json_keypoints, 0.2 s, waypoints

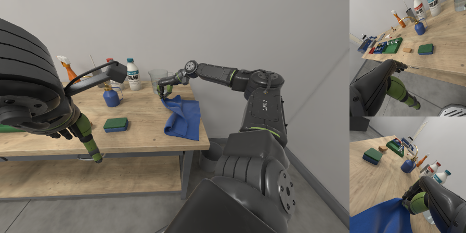R 530 -443 67, 26 17 -95, 79 53 31, 0, tips 16 34 124, 21 47 125, 4 46 125, -13 47 121, -28 49 109. L 357 -55 166, 0 0 -100, -100 0 0, 96, tips 15 12 123, 21 -106 124, 4 -106 125, -13 -107 122, -28 -104 102. Head -47 39. Camera 79 -66 394, 53 -57 -63, -73 -68 0
{"right": {"points": [498.6, -463.1, 180.7, 522.1, -448.0, 63.6, 537.9, -437.4, 69.8], "thumb": [16.0, 33.7, 123.7], "index": [21.4, 47.3, 124.7], "middle": [3.8, 46.3, 125.2], "ring": [-12.5, 46.8, 121.4], "little": [-28.0, 49.2, 108.7]}, "left": {"points": [356.6, -55.2, 285.5, 298.6, -55.0, 165.5, 414.6, -55.0, 165.5], "thumb": [15.0, 12.0, 123.1], "index": [21.1, -105.6, 124.2], "middle": [3.9, -106.2, 125.3], "ring": [-12.6, -106.9, 121.5], "little": [-28.2, -104.4, 102.2]}, "head": [-0.823, 0.678]}

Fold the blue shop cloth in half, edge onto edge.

{"right": {"points": [509.2, -453.8, 143.1, 533.3, -438.3, 26.2, 549.1, -427.8, 32.6], "thumb": [21.5, 75.4, 100.6], "index": [17.4, 23.3, 111.4], "middle": [5.7, 34.0, 118.2], "ring": [-12.5, 47.7, 121.6], "little": [-27.5, 49.6, 108.7]}, "left": {"points": [357.3, -54.8, 285.3, 299.3, -54.7, 165.3, 415.3, -54.6, 165.3]}}
